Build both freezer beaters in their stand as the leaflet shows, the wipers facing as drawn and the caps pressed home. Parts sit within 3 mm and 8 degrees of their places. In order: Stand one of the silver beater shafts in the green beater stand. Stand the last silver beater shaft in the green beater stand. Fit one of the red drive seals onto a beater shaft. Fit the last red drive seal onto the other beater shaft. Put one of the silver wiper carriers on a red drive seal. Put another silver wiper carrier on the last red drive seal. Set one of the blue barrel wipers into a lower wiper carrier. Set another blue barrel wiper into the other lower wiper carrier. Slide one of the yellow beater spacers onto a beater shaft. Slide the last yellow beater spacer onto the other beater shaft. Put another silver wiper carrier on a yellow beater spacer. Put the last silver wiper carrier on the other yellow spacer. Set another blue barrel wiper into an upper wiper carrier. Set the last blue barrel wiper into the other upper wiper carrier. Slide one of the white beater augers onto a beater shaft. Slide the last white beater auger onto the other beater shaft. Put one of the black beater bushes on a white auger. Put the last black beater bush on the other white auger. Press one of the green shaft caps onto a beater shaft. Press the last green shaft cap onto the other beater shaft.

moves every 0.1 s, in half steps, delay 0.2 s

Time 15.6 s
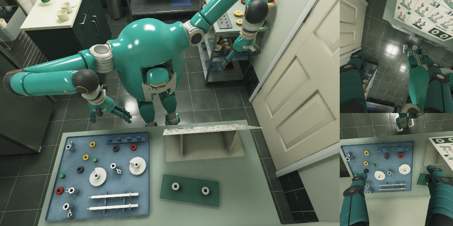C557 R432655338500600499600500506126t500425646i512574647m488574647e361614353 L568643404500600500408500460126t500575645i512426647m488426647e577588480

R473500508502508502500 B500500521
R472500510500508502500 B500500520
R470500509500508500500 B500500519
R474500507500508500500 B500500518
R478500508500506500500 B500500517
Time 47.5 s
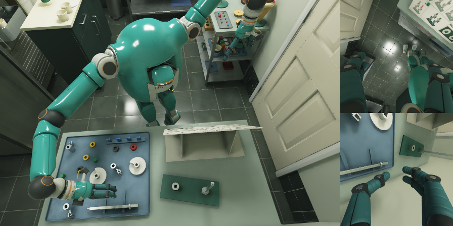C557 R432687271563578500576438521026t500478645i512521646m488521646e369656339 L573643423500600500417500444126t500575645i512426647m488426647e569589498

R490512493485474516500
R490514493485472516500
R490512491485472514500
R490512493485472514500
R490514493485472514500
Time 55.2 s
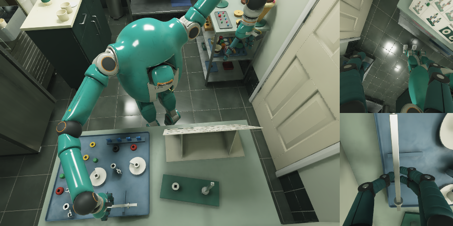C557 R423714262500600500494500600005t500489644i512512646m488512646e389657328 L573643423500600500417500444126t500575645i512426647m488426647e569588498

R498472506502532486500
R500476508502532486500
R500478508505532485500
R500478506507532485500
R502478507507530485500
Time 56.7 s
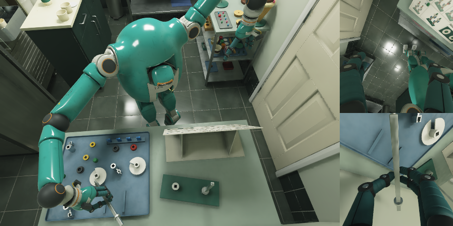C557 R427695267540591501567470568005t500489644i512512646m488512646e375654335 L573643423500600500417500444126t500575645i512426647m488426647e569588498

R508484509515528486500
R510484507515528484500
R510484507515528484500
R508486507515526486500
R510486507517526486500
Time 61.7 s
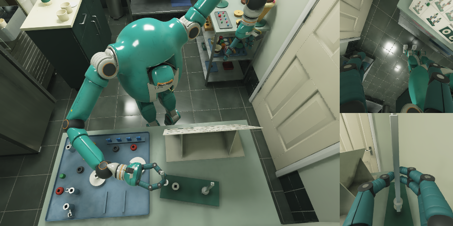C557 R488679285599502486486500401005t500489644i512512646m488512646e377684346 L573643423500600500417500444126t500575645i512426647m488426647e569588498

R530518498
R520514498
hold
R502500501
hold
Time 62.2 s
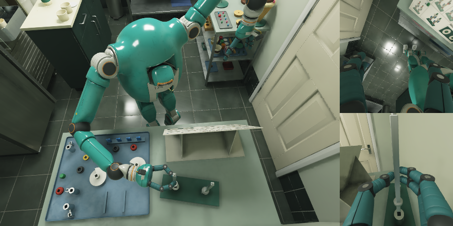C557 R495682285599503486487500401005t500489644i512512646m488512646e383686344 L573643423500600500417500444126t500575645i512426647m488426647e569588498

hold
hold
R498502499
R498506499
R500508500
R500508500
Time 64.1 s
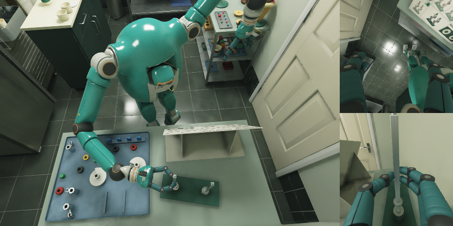C557 R495688284599503486486499401005t500489644i512512646m488512646e384690345 L573643423500600500417500444126t500575645i512426647m488426647e569588498

R500504500
R500504500
R500504500
R500504500
hold
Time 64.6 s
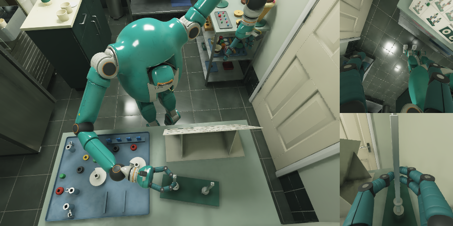C557 R495689284599503486486499401005t500489644i512512646m488512646e385691346 L573643423500600500417500444126t500575645i512426647m488426647e569588498

R499502502
R499504502
R500506500
R500508500
R500500500500500500500
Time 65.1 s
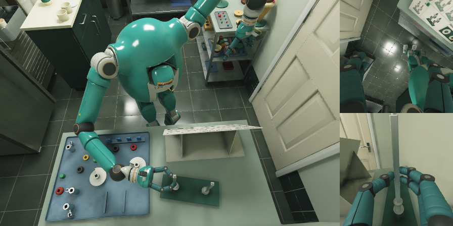C557 R495690285599502486486499401005t500489644i512512646m488512646e385691346 L573643423500600500417500444126t500575645i512426647m488426647e569588498

hold
hold
hold
hold
hold
hold
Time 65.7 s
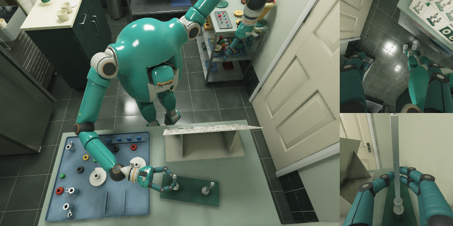C557 R495690285599502486486499401005t500489644i512512646m488512646e385691346 L573643423500600500417500444126t500575645i512426647m488426647e569588498

R501498498
R502496499
R504494499
R504494499
R504494501
R502498501
hold
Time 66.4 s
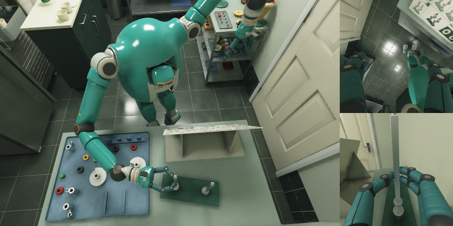C557 R496689284599502486486499401005t500489644i512512646m488512646e386691346 L573643423500600500417500444126t500575645i512426647m488426647e569588498

R500500500
R500502500
R500504500
R500504500
R500504500
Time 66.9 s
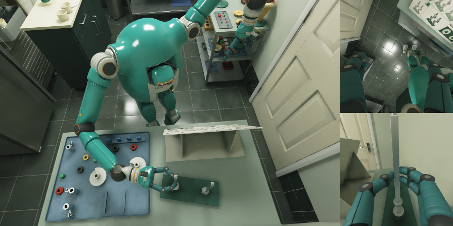C557 R496690284599502486486499401005t500489644i512512646m488512646e386691346 L573643423500600500417500444126t500575645i512426647m488426647e569588498

R500504500
R500504500
R500504500
R500504500
R499504502
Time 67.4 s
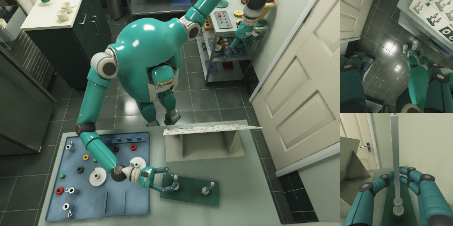C557 R496691284599502486486499401005t500489644i512512646m488512646e386692346 L573643423500600500417500444126t500575645i512426647m488426647e569588498

R499504502
R500504500
R500506500
R500508500
R500508500
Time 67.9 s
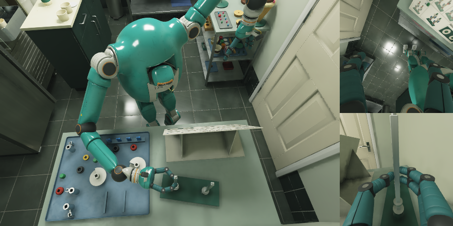C557 R496693284599502486486499401005t500489644i512512646m488512646e387693347 L573643423500600500417500444126t500575645i512426647m488426647e569588498

R502508501
R501508502
R499508502
R498506499
R498508499
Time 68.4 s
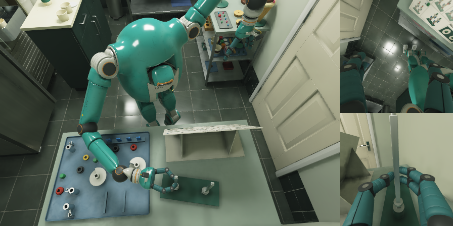C557 R496695284599502486486499401005t500489644i512512646m488512646e388695348 L573643423500600500417500444126t500575645i512426647m488426647e569588498

R500508500
R502508501i500476487
R502506501
R500508500
R498508499
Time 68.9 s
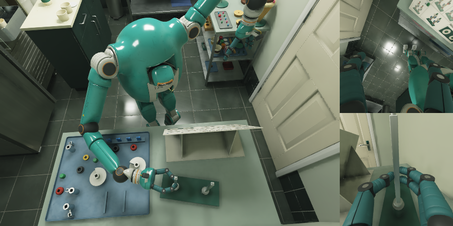C557 R496698284599502486486499401005t500489645i512512646m488512646e389696348 L573643423500600500417500444126t500575645i512426647m488426647e569588498

R498508499
R500510500
R500510500
R500500500
hold
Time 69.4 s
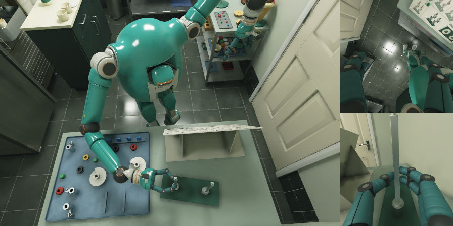C557 R496699284599502486486499401005t500489645i512512646m488512646e389697349 L573643424500600500417500444126t500575645i512426647m488426647e569588498

hold
R500500500
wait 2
Rt500517492i500484492m500484492
Rt500504499i500496499m500496499
Rt500499500i500501500m500501500
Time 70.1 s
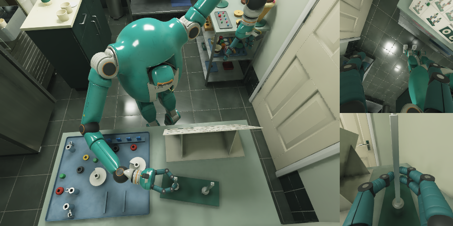C557 R496699284599502486486499401006t500489645i512512646m488512646e389696349 L573643423500600500417500444126t500575645i512426647m488426647e569588498

Rt500498500i500502500m500502500
Rt500497499i500503499m500503499
Rt500495500i500505500m500505500
Rt500487500i500512500m500512500
Ri500510501
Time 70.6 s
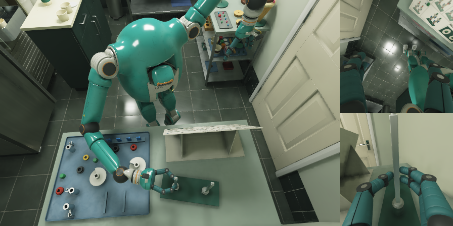C557 R496699284599502486486499401014t500484645i512515646m488515646e389696349 L573643423500600500417500444126t500575645i512426647m488426647e569588498

hold
Ri500503500
hold
Rm500500501
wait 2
R489498501i500501500m500501500
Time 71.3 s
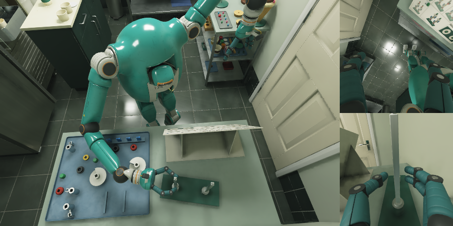C557 R496699284599502486486499401036t500473645i512526646m488526647e389696349 L573643423500600500417500444126t500575645i512426647m488426647e569588498

R477494501t500498500i500502500
R463490504
R452488508t500496500i500504500m500504500
R444482512t500495500i500505500m500505500
R443474514
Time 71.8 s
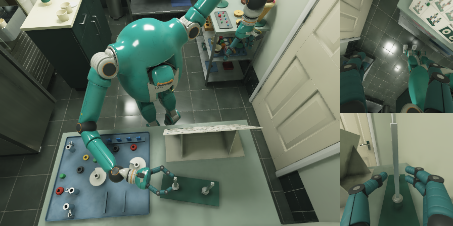C557 R489697285599502486486499401040t500471645i512528646m488527647e383695351 L573643423500600500417500444126t500575645i512426647m488426647e569588498

R448468520t500491500i500509500m500509500
R451464523501498498500t500496500i500504500m500504500
R453464524t500490500i500511500m500511500
R453464524501498498500t500497500i500504500m500504500e456478520
R456468522t500489500i500511500m500511500
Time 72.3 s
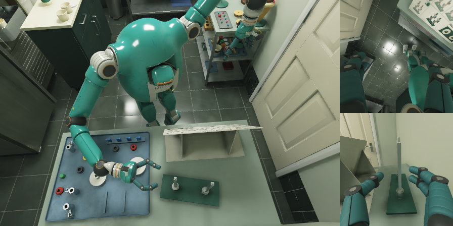C557 R474688291599502487487500401057t500462645i512536647m488536647e370691357 L573643423500600500417500444126t500575645i512426647m488426647e569588498

R461470520499498498500t500497500i500503500m500504500
R471476514t500489500i500511500m500511500
R480484511501498498500t500491500i500509500m500509500
R490492505
hold
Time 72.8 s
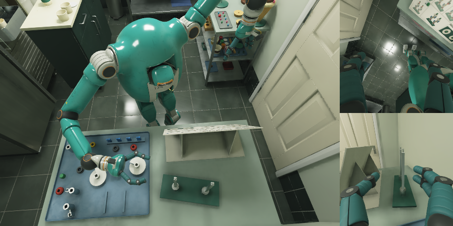C557 R465681296599501488488500401082t500450645i512549647m488549647e362687362 L573643423500600500417500444126t500575645i512426647m488426647e569588498

Ri500502500
hold
Rm500501500
Rt500496501i500504500m500504500
Rt500489502i500510501m500511501
Rt500483501i500517501m500515501
Rt500485500i500513500m500514500
Ri500511499m500511499
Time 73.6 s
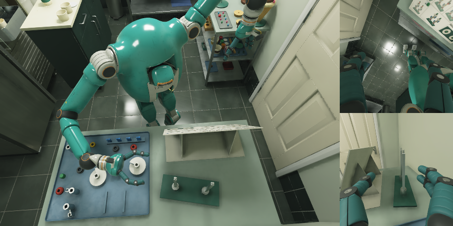C557 R464681296599500488488500401103t500439647i512560647m488560648e361687362 L573643423500600500417500444126t500575645i512426647m488426647e569588498

Rt500494499
Rt500497499
hold
Rt500501500
R495500503497498503500t500504501i500497501m500497501
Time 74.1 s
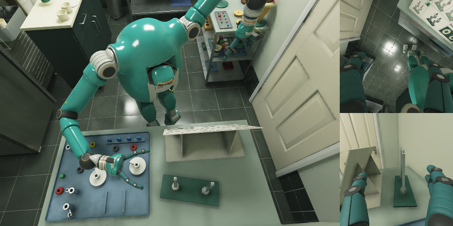C557 R464680296599500488488500401126t500425646i512574647m488574647e361687362 L573643423500600500417500444126t500575645i512426647m488426647e569588498

R490500505494494507500t500503500i500497500m500497500
R486502506490488512500t500505502i500495502m500496502
R481502507485484514500t500514504i500489503m500489503
R478500510483482516500t500503499i500497499m500497499
R478500512482480518500t500499498i500495498m500496498e489460482
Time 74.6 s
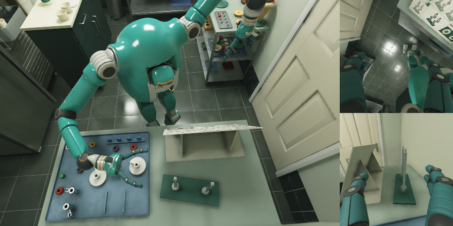C557 R462681297600506494495493400123t500430647i512570648m488570648e360683360 L573643423500600500417500444126t500575645i512426647m488426647e569588498

R478500512484478520500t500496497i500502498m500502498
R478502512484478520500t500504499i500498499m500499499
R478504512482480520500t500503499i500496499m500497499
R478504512482480520500t500507499i500492499m500493499
R478502512482478520500t500503500i500496500m500496500
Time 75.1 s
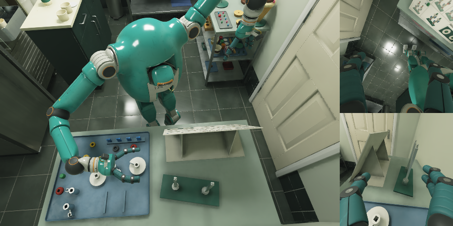C557 R456682301596524511516478404112t500435646i512564647m488565647e358673356 L573643423500600500417500444126t500575645i512426647m488426647e569588498

R478502512482478520500t500507500i500495500m500495500
R479502513482480520500t500507500i500494500m500495500
R481504515482480520500t500508500i500495500
R486508519482480520500t500501500i500495500m500495500
R490510520482478520500t500500499i500496500m500495500
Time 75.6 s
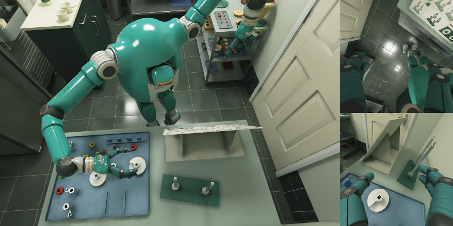C557 R449683304587544523539467414094t500444646i512555646m488556647e357665353 L573643423500600500417500444126t500575645i512426647m488426647e569588498

R492510520482478520500t500501500m500495500
R494510521482480520500t500503500i500496500m500495500
R493512523482480520500t500504500
R493512523482480520500t500504500i500496500m500496500
R493512523482480520500t500504500
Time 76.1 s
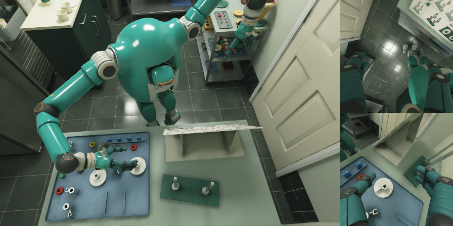C557 R446686310572563529562462431085t500447645i512549646m488550646e357657350 L573643423500600500417500444126t500575645i512426647m488426647e569588498

R493514523482478520500t500503500i500497500m500496500e502468494
R493512523482478520500t500503500 Le500498500
R493512523482480520500t500503500i500497500m500497500
R493516525484480520500t500504500
R493510523482480520500i500496500m500497500
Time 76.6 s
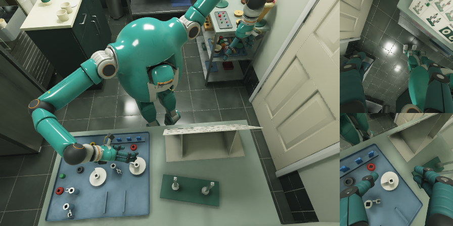C557 R444690317552580529580465452076t500452645i512546646m488545646e357650349 L572643423500600500417500444126t500575645i512426647m488426647e569588498

R493512525482480520500t500503500
R493512525482480520500t500504500i500495500m500495500
R493514525482480518500t500513499i500489499m500489499
R493514525482478518500t500501500i500499500m500499500
R493514525484478520500t500507500i500495500m500495500
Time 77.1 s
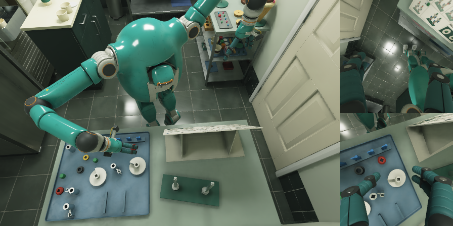C557 R441694323531593521593474474066t500457645i512540646m488541646e358644347 L573643423500600500417500444126t500575645i512426647m488426647e569588498

R494518525484480520500t500501500i500500501m500500501
R497536530482480518500t500501500
R498556533482482518500t500500501
R500564529485484516500t500504500i500497500m500497500
R501562525488486513500t500503500
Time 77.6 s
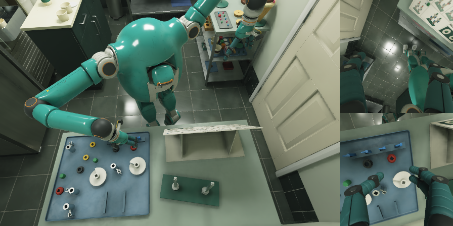C557 R439702330511599509599489496055t500463645i512536647m488536647e361646345 L573643423500600500417500444126t500575645i512426647m488426647e569588498

R502548520491488510500t500505499i500495499m500495499
R502534513493492508500t500500499i500499500m500499500
R500518506t500499500
R499506502
hold
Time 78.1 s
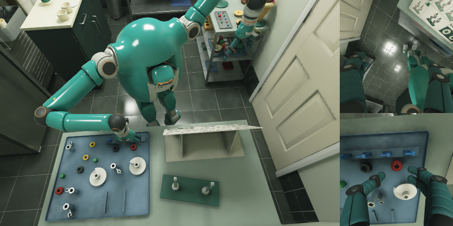C557 R439715336500600500600500508048t500467645i512532646m488533647e365655342 L573643423500600500417500444126t500575645i512426647m488426647e569588498

hold
R500504500t500501500m500499500
R499510498i500499500
R499516498t500504499i500497499m500496499
R499520498t500502500i500498500m500498500
R498524499t500504500i500497500m500497500
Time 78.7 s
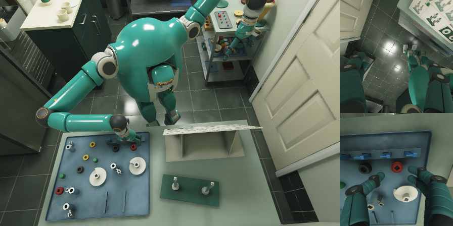C557 R439717335500600500600500507049t500466645i512533647m488533647e365656343 L573643423500600500417500444126t500575645i512426647m488426647e569588498

R500526500t500500501i500500501m500500501
R500524500498498499500
R500520500i500501500m500501500
R500516500
R500512500
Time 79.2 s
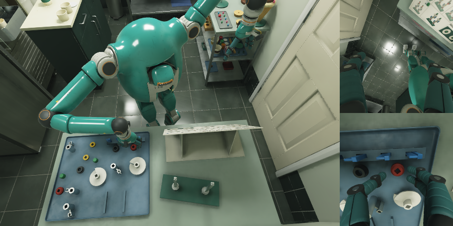C557 R439723335500600500600500508045t500468646i512531647m488531647e365660343 L573643423500600500417500444126t500575645i512426647m488426647e569588498

R498506499
hold
hold
hold
hold
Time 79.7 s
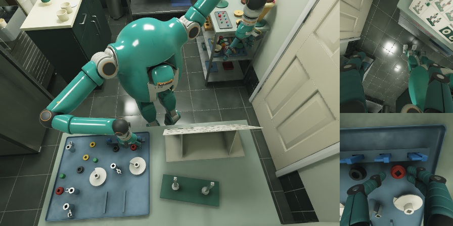C557 R439725335500600500600500508046t500468646i512531647m488531647e365660344 L573643423500600500417500444126t500575645i512426647m488426647e569588498

R502502501
R502504501
R500506500
hold
R500504500
R500506500
hold
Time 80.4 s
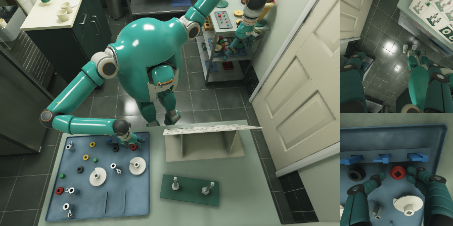C557 R439726335500600500600500508046t500468646i512531647m488531647e365661344 L573643423500600500417500444126t500575645i512426647m488426647e569588498

R500504500
R501504498
R500504500
R500504500
R500506500
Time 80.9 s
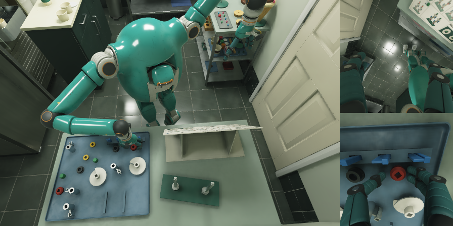C557 R439727335500600500600500508046t500468646i512531647m488531647e365662344 L573643423500600500417500444126t500575645i512426647m488426647e569588498

R500500500
hold
hold
hold
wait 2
Rt500502500i500498500m500498500
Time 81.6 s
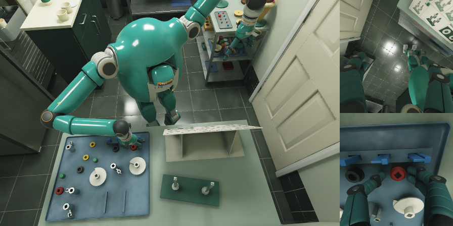C557 R439728335500600500600500508045t500468646i512531647m488531647e365662344 L573643423500600500417500444126t500575645i512426647m488426647e569588498

Rt500505500i500495500m500495500
Rt500506500
Rt500506500i500495500m500495500
Rt500506500i500495500m500495500
Rt500506500i500495500m500495500
Rt500506500i500495500m500495500
R499500502t500501500i500500499m500495500
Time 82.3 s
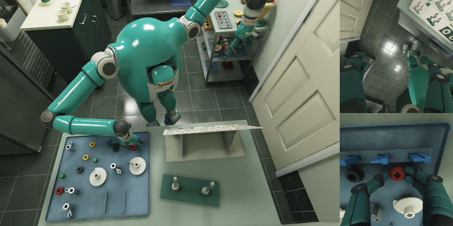C557 R439728335500600500600500508031t500477646i512524647m488524647e365662344 L573643423500600500417500444126t500575645i512426647m488426647e569588498

Rt500505498i500497499m500497499
R500500500t500510496i500493498m500494498
Rt500514495i500490498m500491497
R500496500t500510497i500492498m500493498
R502482501
R502466501m500493498
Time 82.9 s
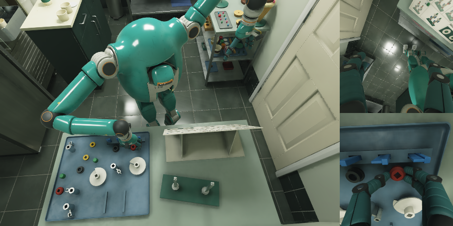C557 R439727335500600500600500508028t500479645i512524647m488523647e365662344 L573643423500600500417500444126t500575645i512426647m488426647e569588498

R500450500
R501438496i500492498m500492498
R512430487500494500500t500510497
R520428475502488501500
R526428462502482501500t500511496m500492497
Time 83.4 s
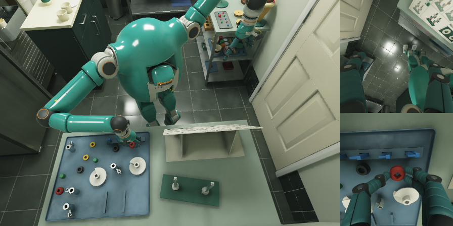C557 R440715335500600499600500509028t500478645i512524647m488523647e366654342 L573643423500600500417500444126t500575645i512426647m488426647e569588498

R530432455500478500500i500491497
R531436453500478500500m500491497
R530436455500480500500e540476470
R530436457500478500500e538460472
R528434456499478502500t500512496i500491498e537454476
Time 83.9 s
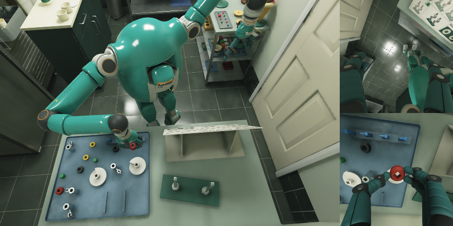C557 R447696324500600500596500527027t500478645i512523646m488523646e375649334 L573643423500600500417500444126t500575645i512426647m488426647e569588498

R528432454500478500500e537450480
R530432455500478500500i500490498e539444482
R530436457500480500500i500490497e541450483
R532436457498480499500m500490497e543452484
R540444458498480499500e548456485
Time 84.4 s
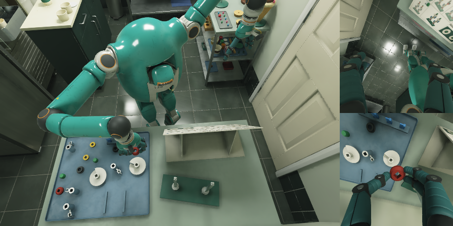C557 R455677311500600500589500546027t500479645i512523646m488523646e386636328 L572643423500600500417500444126t500575645i512426647m488426647e569588498

R550456459498482499500e557458486
R560466460498482499500
R568478462500482500500e576476483
R575478460500484500500
R575476458498484499500e588480491
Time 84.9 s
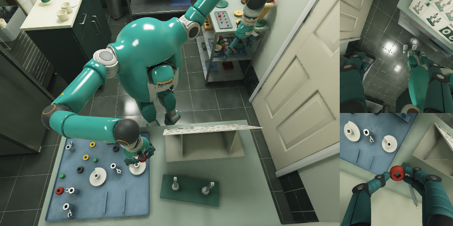C557 R469665300500600500579500561027t500478645i512523646m488523646e403626324 L572643424500600500417500444126t500575645i512426647m488426647e569588498

R573478457498484499500
R569480458498488499500
R562492460498494499500
R555502464
R542506473
